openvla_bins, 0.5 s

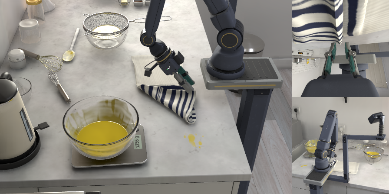R 151 -42 1409, 63 68 37, 19 -60 78, 26. Camera 879, 0 -79 -62

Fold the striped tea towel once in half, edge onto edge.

129 136 135 128 128 128 0
